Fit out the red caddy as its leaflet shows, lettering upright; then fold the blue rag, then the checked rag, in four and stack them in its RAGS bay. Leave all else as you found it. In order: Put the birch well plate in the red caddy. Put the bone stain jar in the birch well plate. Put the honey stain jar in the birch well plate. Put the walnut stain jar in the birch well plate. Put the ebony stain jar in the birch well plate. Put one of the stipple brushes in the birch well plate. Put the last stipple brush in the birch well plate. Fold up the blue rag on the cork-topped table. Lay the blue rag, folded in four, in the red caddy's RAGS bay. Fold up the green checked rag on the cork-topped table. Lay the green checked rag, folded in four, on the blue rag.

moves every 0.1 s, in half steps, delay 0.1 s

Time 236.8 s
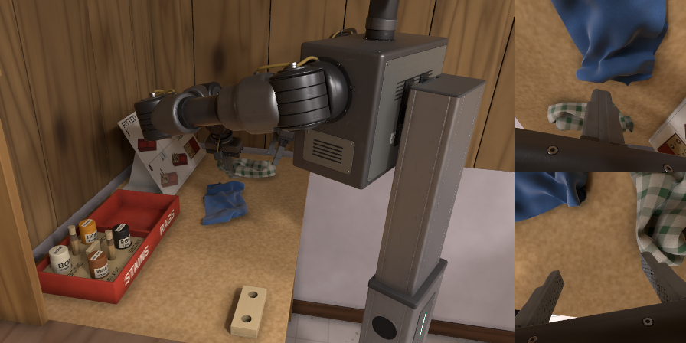C525 R516646585471596496486500599091e578554626 L480648565512592537405500531000e444578486

R476494540508458484500 L479514505495534509500
R473494548512450479482 L474516505492540510508
R468494546513444477500 L473516505491544512500
R465494542513442477493e427466468 L469518503492546514506
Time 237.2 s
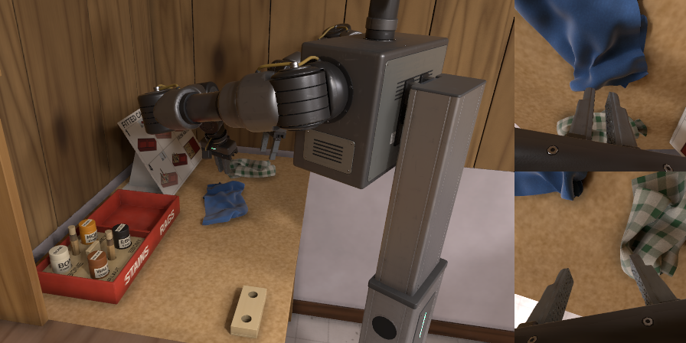C525 R512645594485599495455497589067e572550624 L475651566514595529416496554014e445576489

R464498538512444479500 L470518501492546514500
R461500535513444482500 L471518504491548514505
R460504526515442489500 L471516504491548512500
R459504523515440493500 L470518506493546512506
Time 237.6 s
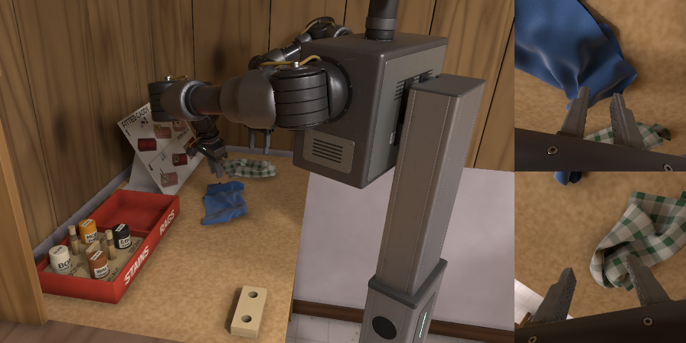C525 R504645601500600501423499564060e556545616 L469655567514597518440493580025e449571496

R457506518517440496500 L468516505492546514500
R455508513516442497500 L469518503491546514505
R454512508516442497500e453494461 L469516503491546514500
R452512508516440497500e457498462 L470516506492546514505
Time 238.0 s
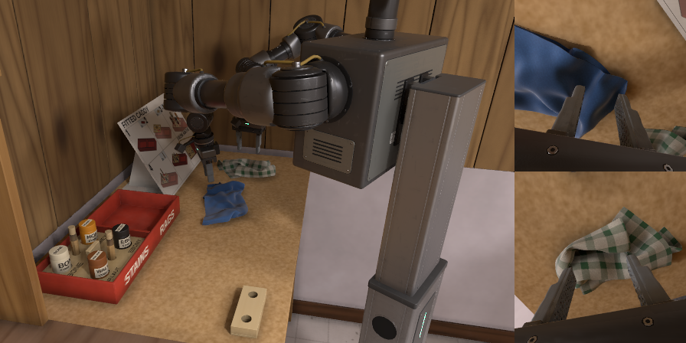C525 R495647605500599512403497526060e545544609 L463658568510599508470495595036e456568504

R450510507516440497500e461512466 L472516506493544512500
R455510506514446497500e474522477 L473514505494538511503
R464510504511456498500e485528488 L477512504495532509500
R471506502509468499500e490524492 L481508504496526509500
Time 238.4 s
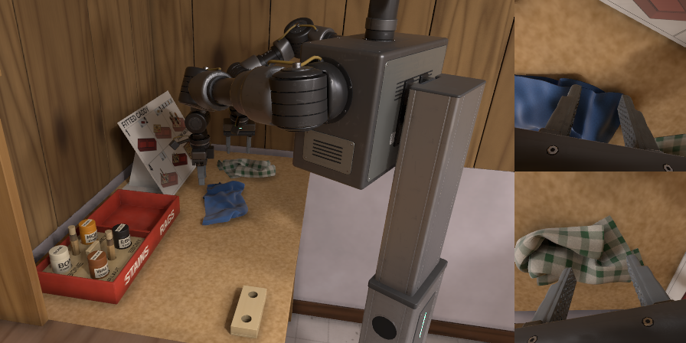C525 R485649606496598521401499485060e537546602 L457661569503600502500498600044e466568512

R484504503506482500500e495516496 L490506503498514506500
hold
L501500498
L501498498500500500500
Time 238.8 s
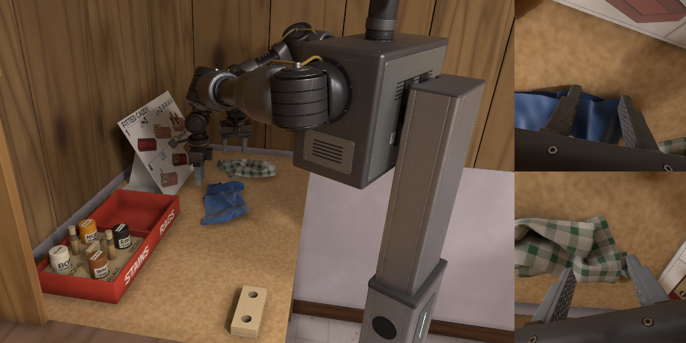C525 R482650606494597524403500474060e536549601 L455663570500600500509500600044e470569515

hold
L500500500 B500500495
B500500483
B500500470
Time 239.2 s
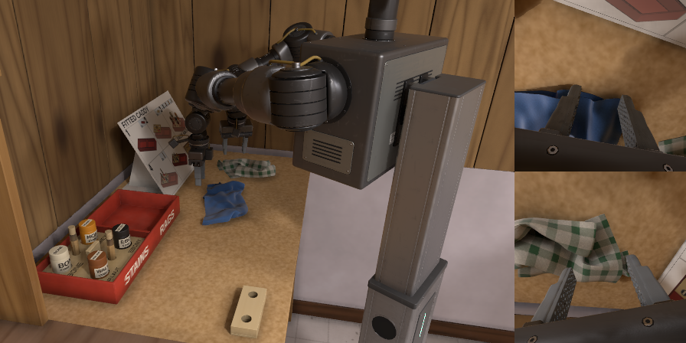C525 R483650607494597524403500475060e537549601 L456662570500600500510500600044e470568515

R506500502 L506500502 B500500468
B500500480
R501498498 L500500500
R493498495 L493500495
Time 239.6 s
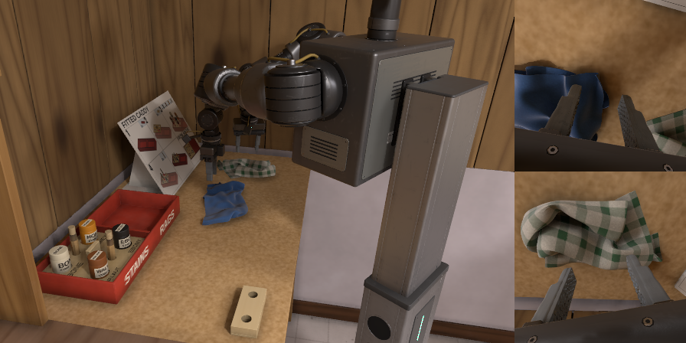C525 R495650614495597524402500482060e547549604 L464662580500600500517500599044e474569523

hold
hold
hold
hold
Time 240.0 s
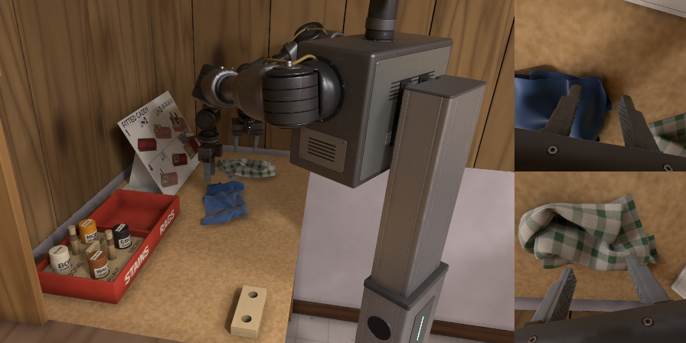C525 R493650613496597525402500482060e547549604 L463663579501600500517500599044e474569523

hold
hold
L496504499500492500500
L496510500500486500500
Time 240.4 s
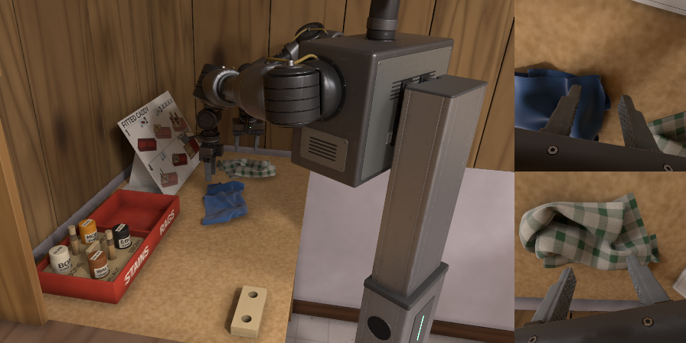C525 R493650613496597525402500482060e547549604 L463662579500600500516500599044e474569523

L496516500500480500500
L496516500500476500500
L496514500500480500500
L496514499499486502500
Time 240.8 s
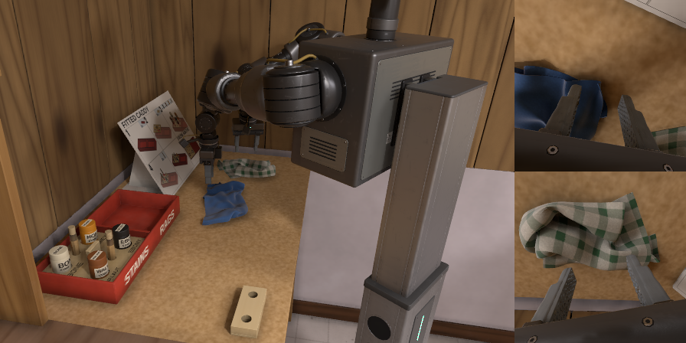C525 R493650614495597525402500482060e547549604 L462665579501600500502500600044e476572524

L496518499
L499520502
L499522502500500500500
L499522502
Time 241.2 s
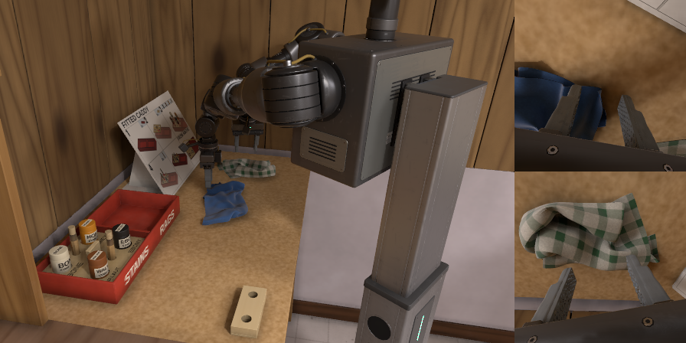C525 R493650613496597525402500482060e547549604 L461669579500600500497500600044e481576525

L500518500e501508496
L500512500e495502496
L498504499e493498495
Le497500497
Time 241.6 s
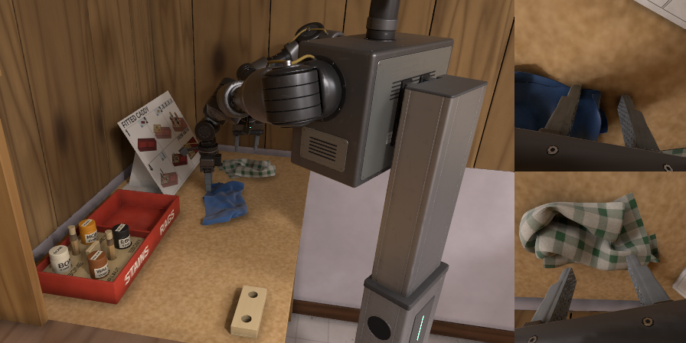C525 R493650613495597525402500482060e547549604 L461672579500600500497500600044e484578525

hold
hold
hold
L500506500
L501506498498500499489
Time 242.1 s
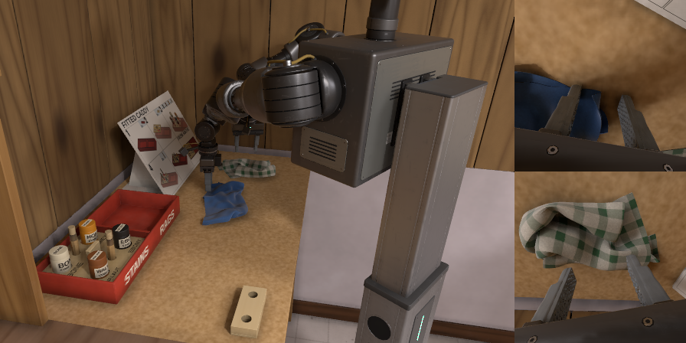C525 R493650613495597525402500482060e547549604 L461672579500600500497500600044e483578525

L500506494496500500500
L501506492497500501483
L500506489
L500506489503500499490
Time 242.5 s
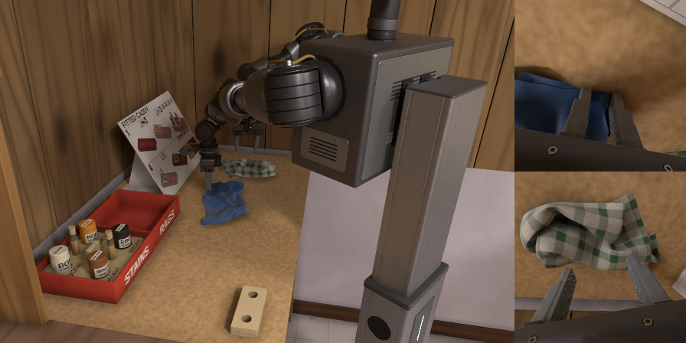C525 R493650613495597525402500482060e547549604 L462673578500600498497502600021e485579525

L499506485
L499506485500500500494
L500506487
L500506487
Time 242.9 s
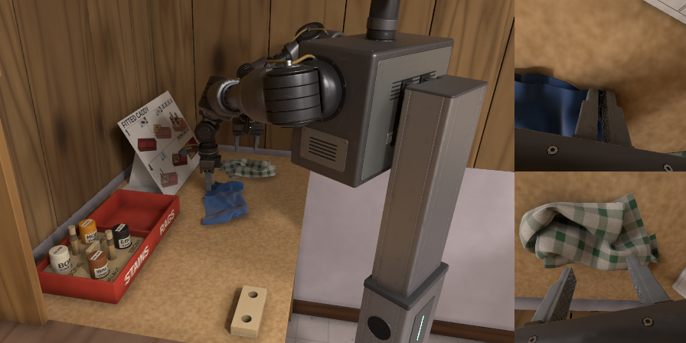C525 R493650613495597525402500482060e547549604 L462672575500600499497501600007e477576523

L500506489
L499506491
hold
hold
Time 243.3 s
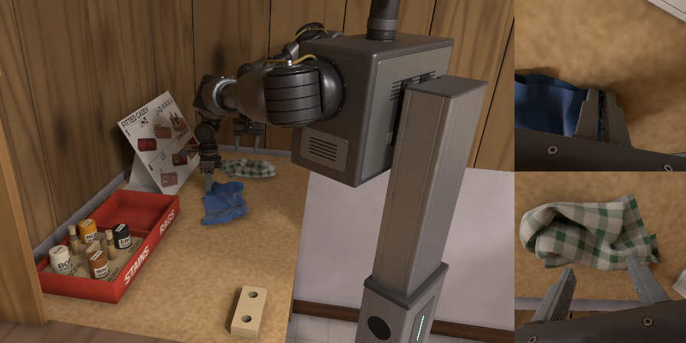C525 R493650613495597525402500482060e547549604 L462672574500600499497501600006e473575521

L500504496
L501500496
L505482493
L509464488
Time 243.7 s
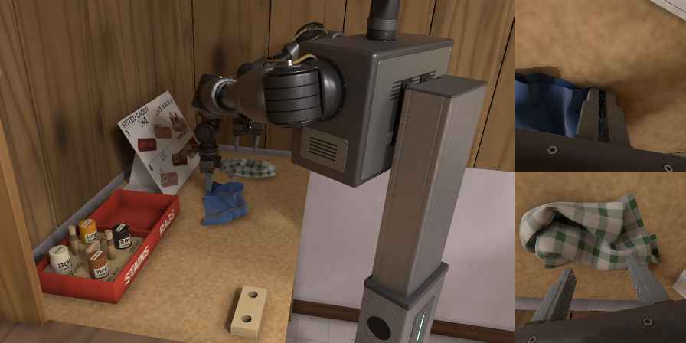C525 R493650613495597525402500482060e547549604 L462672574500600498497502600005e473575521

L511452489500500500495
L512454490
L508470495
hold
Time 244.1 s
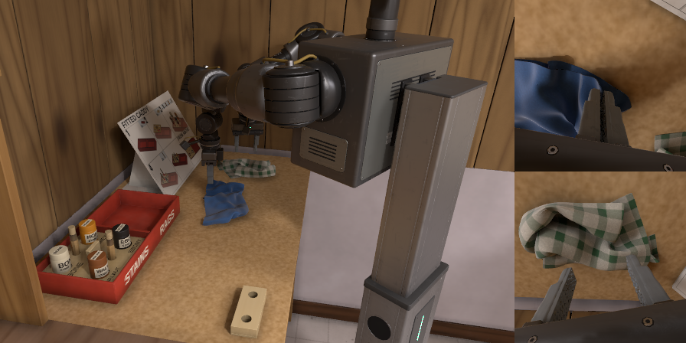C525 R493650613495597525402500482060e547549604 L464663572500600499497501600002e465568518

hold
hold
hold
hold
hold
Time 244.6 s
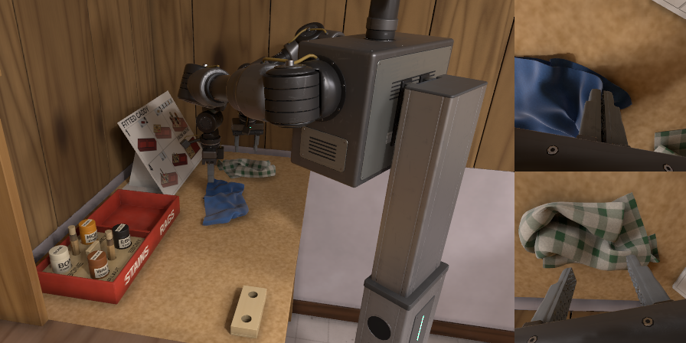C525 R493650614496597525402500482060e547549604 L464663572500600498497502600002e464567518

L515482495500514500500
R498500499500498500503 L528464489502528501500
R489498494496488499500 L539450483503540499500
R480494484493478497493 L543448476503548499500
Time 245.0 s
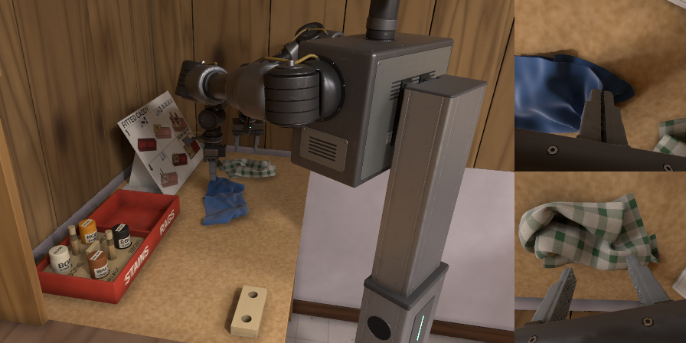C525 R493650614495597525402500482060e547549604 L467659571499600499507501600002e462564517

R470492478489466496500 L545450466501552498500
R466494472487460495487 L545458455501554498500e471454481
R461498466488458493500 L542472445500554500500e473460481
R462500460489460494500 L537482437498552499500
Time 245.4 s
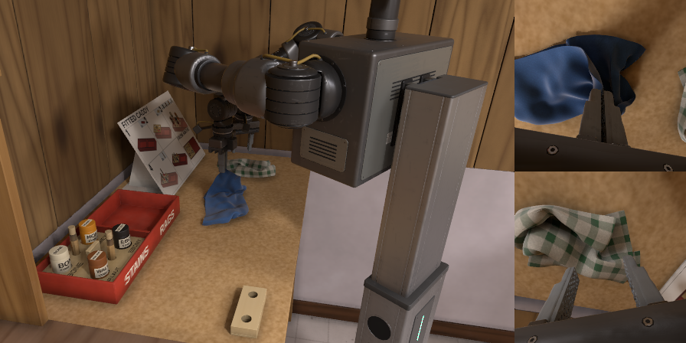C525 R488649609494598516408501461050e544548601 L476649564500600501541500591002e456554513

R464504454489462494500 L536486432498550499500
R465506452491464495497 L534488432498548499500
R466510449491466495500 L534490432498550499500
R467514445494468493500e463526456 L533488435498548499500
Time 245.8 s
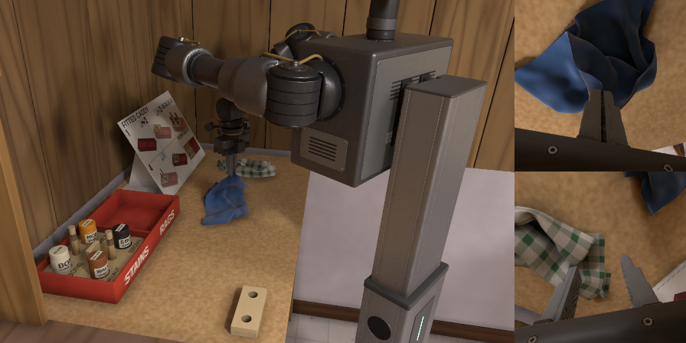C525 R480649601495600508422501437047e537549594 L484646551500600501571500571002e451549508

R470516444494468493500e464532454 L529490447500540500500
R471516446494470493497e467532451 L523494457500530500500
R476510457495474496507e473520458 L511496476498518499500
R482512463497480497500
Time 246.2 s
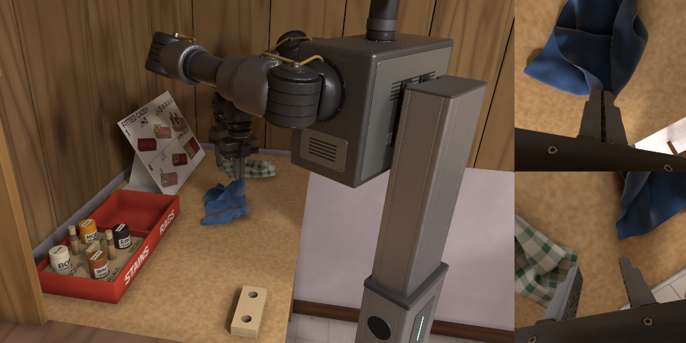C525 R473652590499600502439501421044e530554585 L490644540500600501588500547002e448547505

R488504481498488499500
R498504493
hold
hold
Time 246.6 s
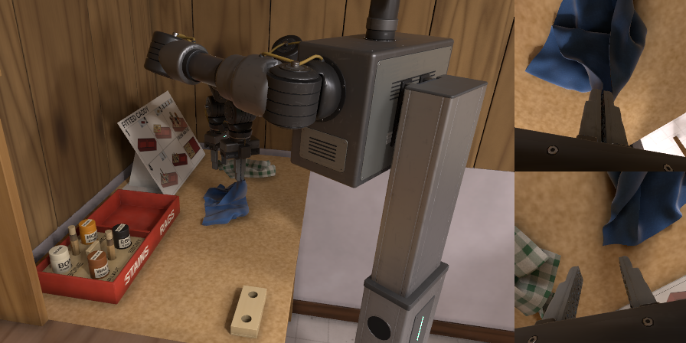C525 R471654584500600500447500415044e527557580 L490644538500600500590500544002e448547505

hold
hold
hold
R501514492500508500503 L502500501509500504500
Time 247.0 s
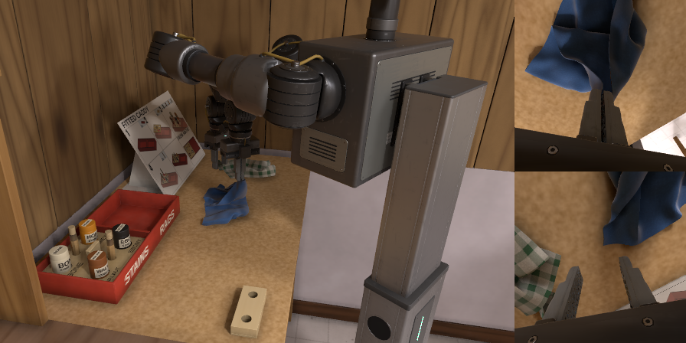C525 R471654585500600500447500415044e527557580 L490644538500600500590500545002e448547505

R503528482500516500497 L502500501517500506500
R502542473497522501500 L501500498518500509500
R502544473497524501500 L499498497516500508500
R502546477499520502500
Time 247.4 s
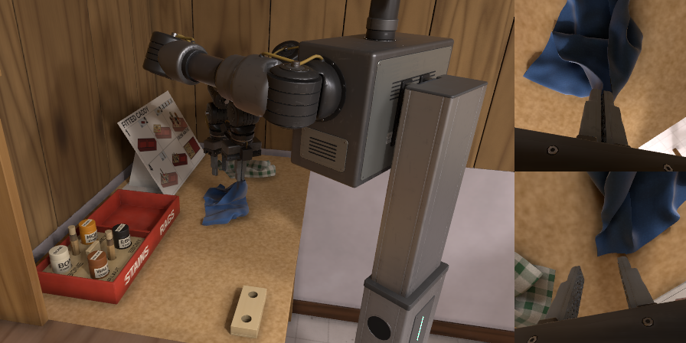C525 R471660581500600499437499422041e527561579 L490644538495599510589500545002e447547504

R501542485500512500500
R500540494
R501538498
R501532498
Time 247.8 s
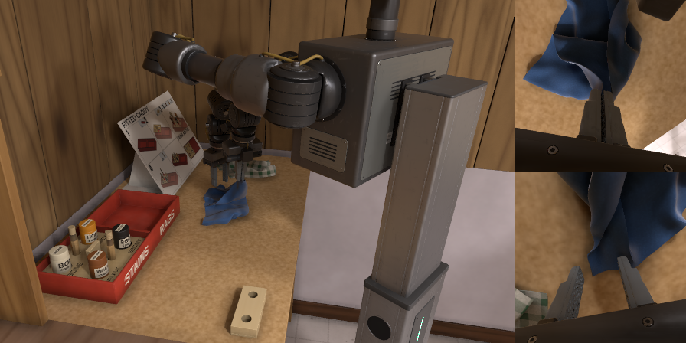C525 R471669578500600499432499427041e526568575 L490644538494599513589500545002e447547504

R500522500
R500514500 L502500501
R500510500e504514495
R502508501e503512497
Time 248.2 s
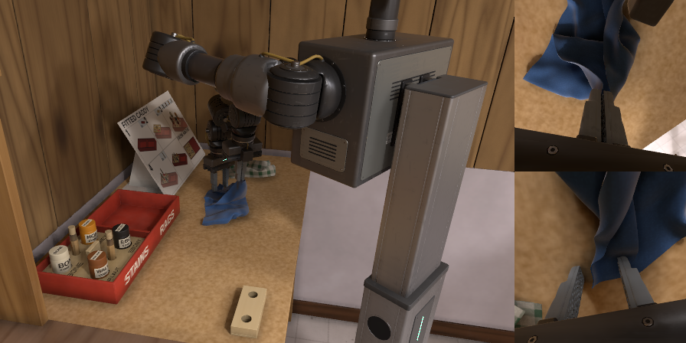C525 R471673578500600499432499427041e526573573 L490644538494599513589500545002e447547504

R502508501500500500488e503510499
R499508497
R499508497501500498476
R499508497
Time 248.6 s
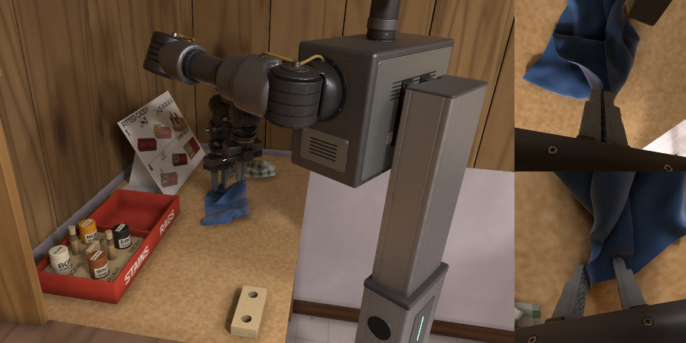C525 R471673577499600498432498427024e526574573 L490644538494599513589500545002e447547504

R501508498501500498491
R499508497
R501508498501500498495
R499508497
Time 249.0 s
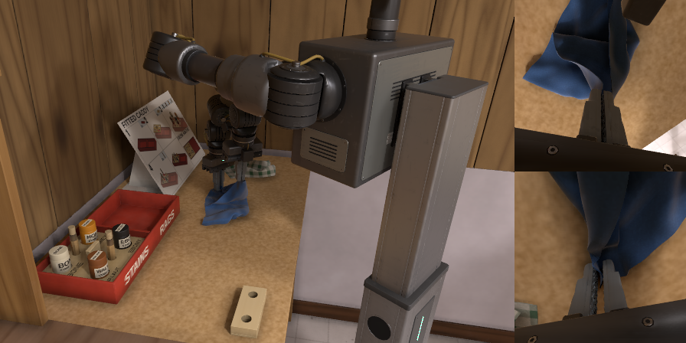C525 R470673577499600498432498427003e525574571 L490644538494599513589500545002e447547504

hold
R501506498
hold
R501504498500500500500
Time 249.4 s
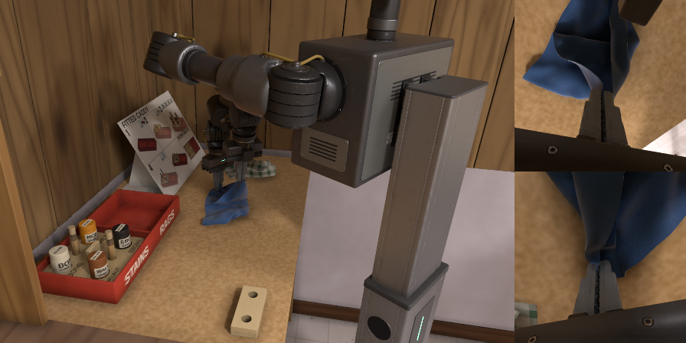C525 R470673577499600499432499427002e525574570 L490644538494599513589500545002e447547505

hold
hold
R503478503500504500500 L496490499499486497500
R507450509501508498500 L493480495495468496500
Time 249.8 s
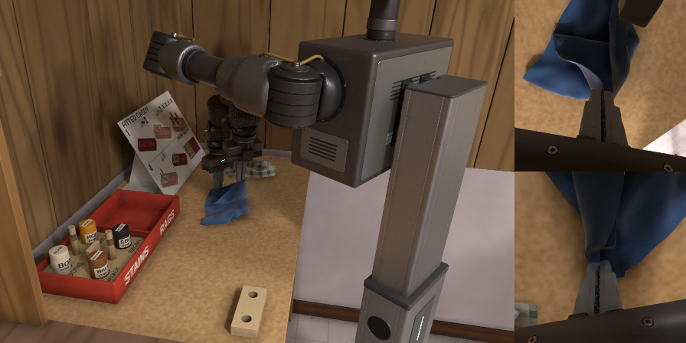C525 R470673577499600499431499427002e525574571 L490644538494599512589500545002e447547504

R509426516501512498500 L493470495492454493500
R511418515500514500500 L493466495492444493500e495472492
R510412519502516501500 L491462495490438492500e492468488
R510412519501516498500 L489460496491438490500e494472487
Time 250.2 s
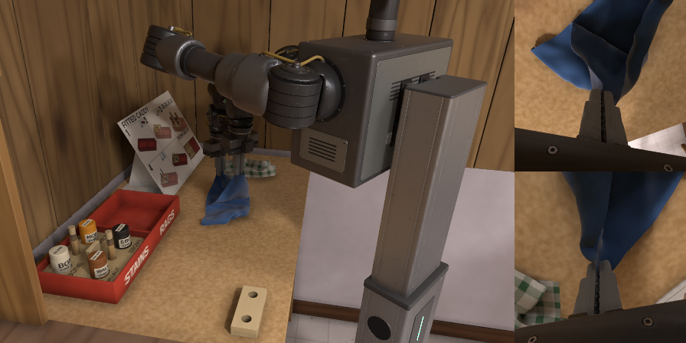C525 R472657580499600500425499434002e528564580 L488637537496600506568499573002e446543503

R509412522501520498500 L486456497493438491500e494452483
R508414524501528498500 L480452497496436494500e496450481
R509416527501532498500e514438520 L475446497497436497500e492454476
R510416531498534499500e515430516 L472440500498436499500
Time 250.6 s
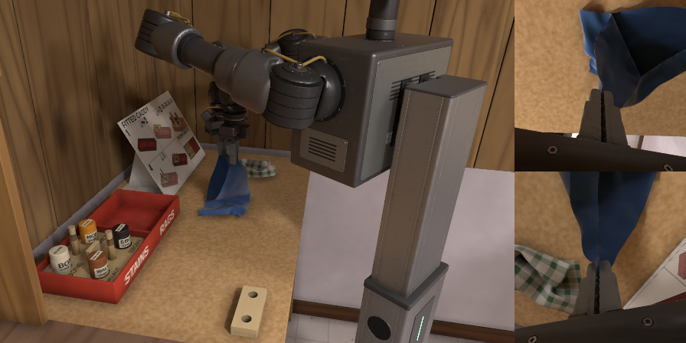C525 R474640584500600501415500447002e531552586 L485628537500600501529499596002e445534500

R510418531498534499500e515428510 L470440501500436500500e495448473
R509418533500536500500e515430506 L467438502500436500500e499440470
R511418532500536500500e516436504 L466440504500436500500e499448470
R511416532500536500500e516436502 L466438506500434500500
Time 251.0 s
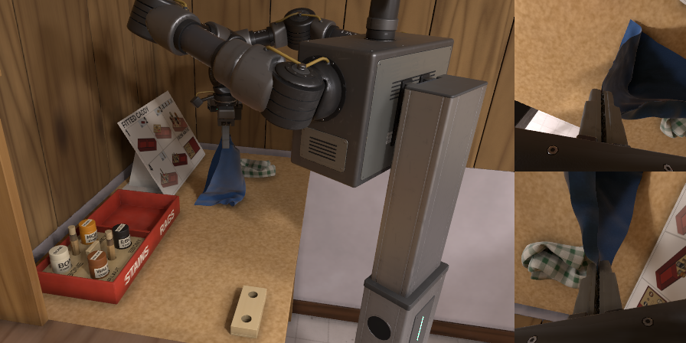C525 R475622591500600500405500470002e534537589 L478615537500600500483500599002e444524493

R513418533500536500500e517440500 L466440506500436500500e502456473
R517420534500538500500e520440499 L462438509500436500500e509448476
R521422534500542500500e522444500 L461434513500436500500e509452476
R523420534500546500500e522444498 L458430516498436499500e514450480
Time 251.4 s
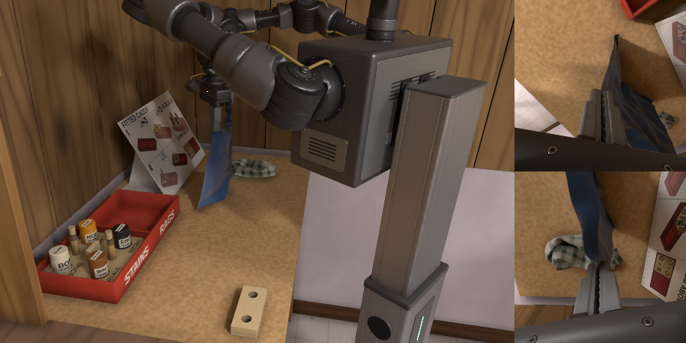C525 R478606598500600500400500496002e539525590 L471603539500600501441500581002e444514488

R525422535500546500500e523448496 L457430518500438500500e519450484
R525426535500544500500e522450493 L458436521500442500500e519456488
R523438530501538498500e515460493 L466450515500452500500e522464493
R518452522500528500500e512470492 L474464512500466500500e518468498
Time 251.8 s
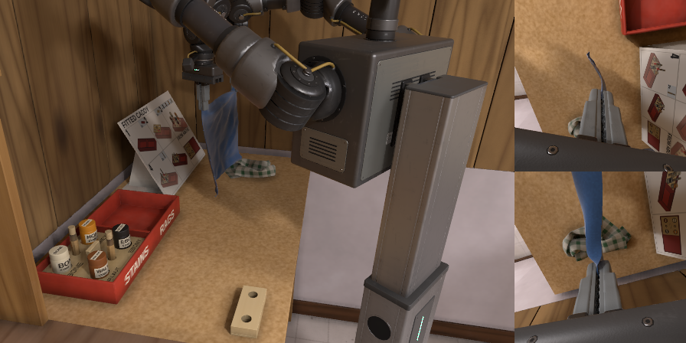C525 R483590605500600500404499528002e544513589 L462589543500600500412500548002e447504484

R510474512500516500500e507484494 L485480507499482502500e513480499
Re501494498
hold
L499500497500500500500
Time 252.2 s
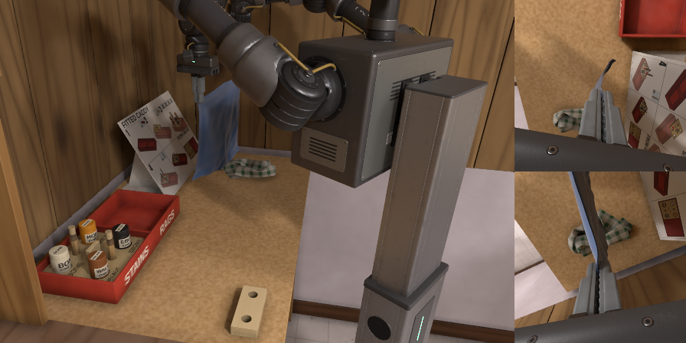C525 R485585607500600500407500538002e546509588 L460585544500600500407500538002e450500483

hold
hold
hold
B500500507
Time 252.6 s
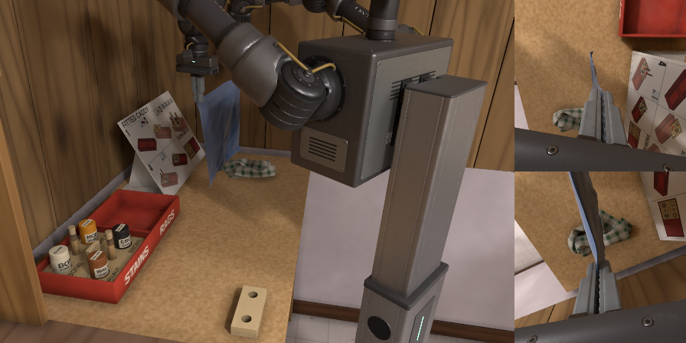C525 R485585607500600500407500538002e546509589 L459585544500600501407500538002e450500483

B500500522
R498500499 L500502496 B500500540
R494500493 B500500553
L493502489 B500500557
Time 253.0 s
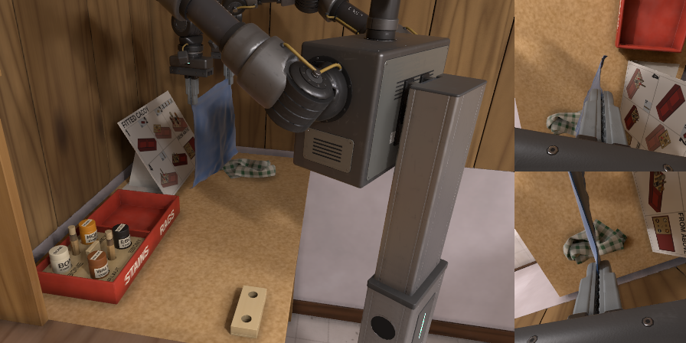C525 R475585600499600500405500530002e539509587 L455585535500600500405500530002e450500476

B500500552
B500500537
L507500505 B500500517
R508500512
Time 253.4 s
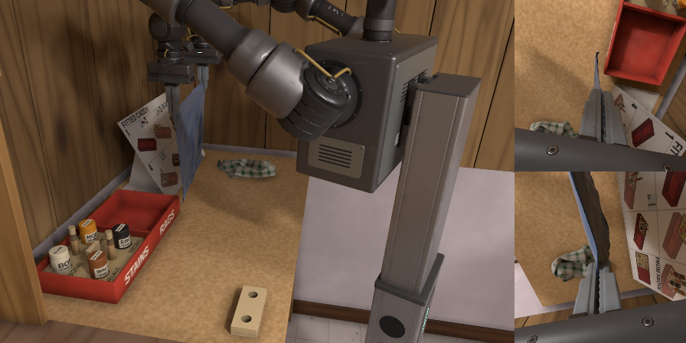C525 R458585583500600501401500517002e522509579 L446585516500600501401500517002e451500456

L507500509
hold
R498500499
hold
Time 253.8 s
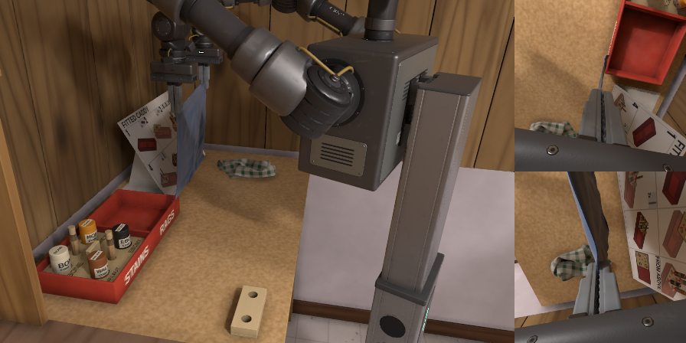C525 R459585585500600500401500517002e522509579 L448585518500600500402500517002e451500456

hold
hold
L501498503
hold
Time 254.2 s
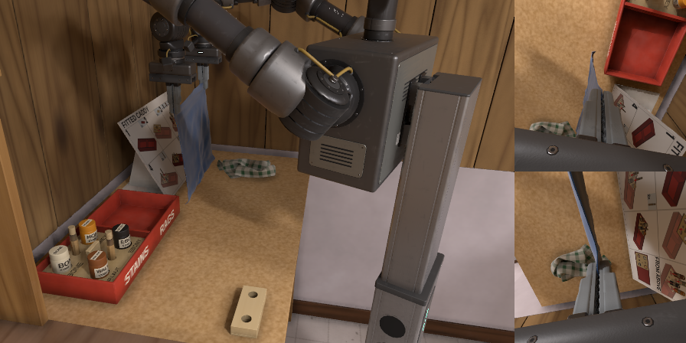C525 R458585585500600500401500517002e522509579 L447585517500600501402500517002e451500456

hold
R499500497 L499500497500500500500
hold
hold
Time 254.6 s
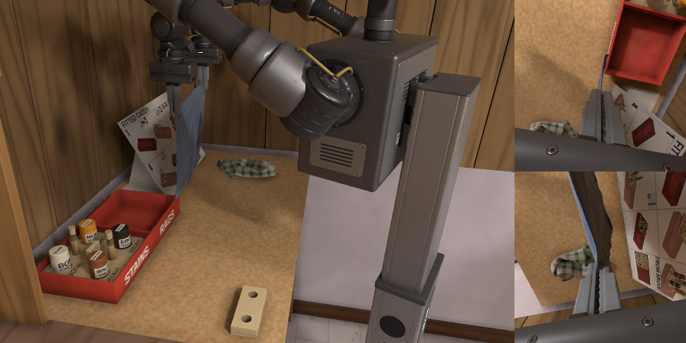C525 R458585585500600500401500517002e522509579 L447585518500600501402500517002e451500456

hold
hold
hold
L501500498
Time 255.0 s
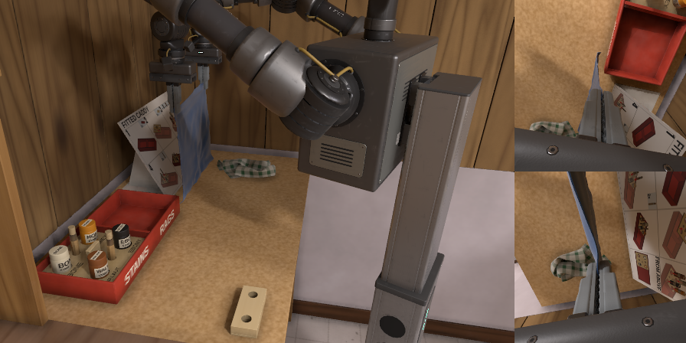C525 R459585585500600500401500517002e522509579 L447585518500600501402500517002e451500456

hold
hold
hold
hold
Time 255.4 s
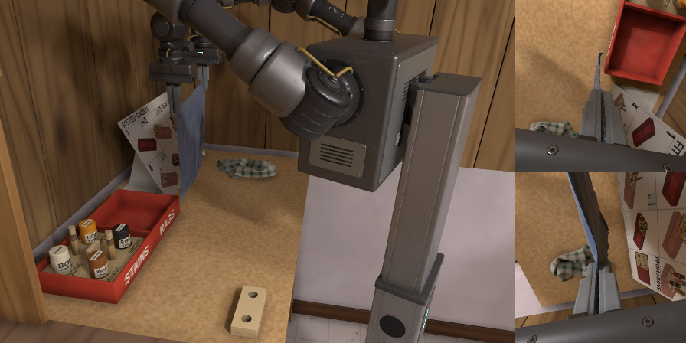C525 R458585585500600500401500517002e522509579 L447585518500600501402500517002e451500456

hold
hold
hold
hold
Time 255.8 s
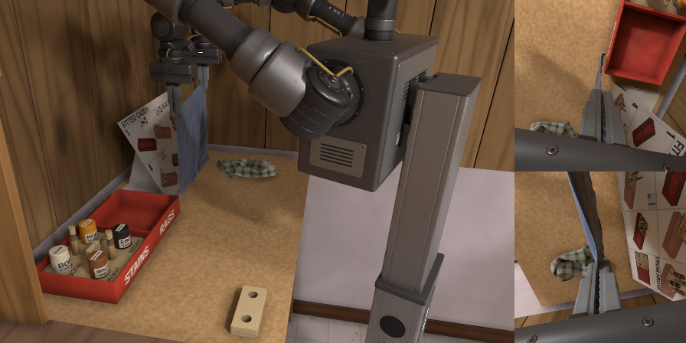C525 R458585585500600500401500517002e522509579 L447585518500600501402500517002e451500456

hold
hold
hold
hold
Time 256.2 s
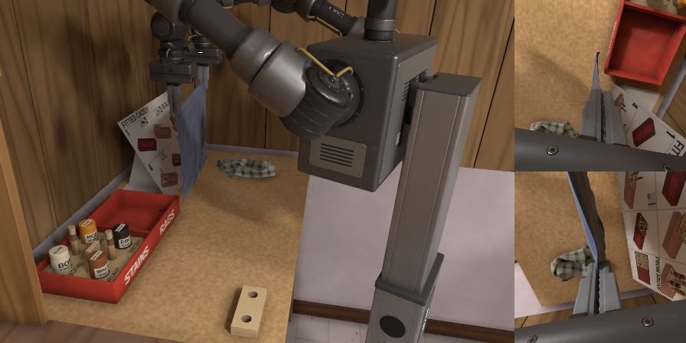C525 R458585585500600500401500517002e522509579 L447585518500600501402500517002e451500456

hold
hold
hold
hold
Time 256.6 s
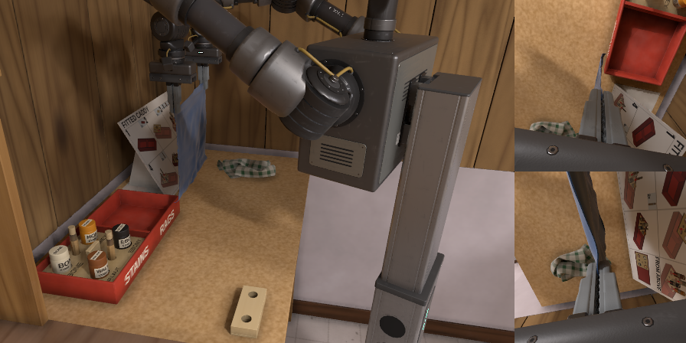C525 R458585585500600500401500517002e522509579 L447585518500600501402500517002e451500456

hold
hold
hold
hold
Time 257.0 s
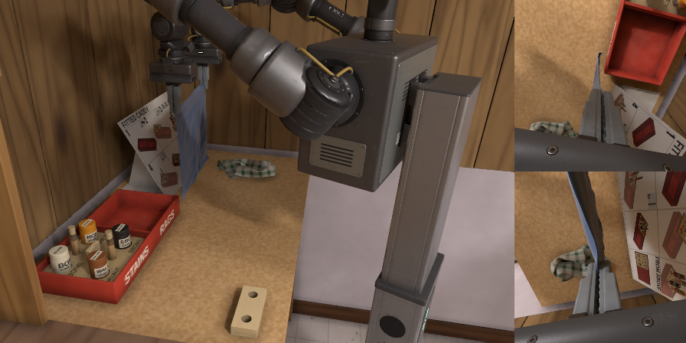C525 R458585585500600500401500517002e522509579 L447585518500600501402500517002e451500456

hold
hold
hold
hold
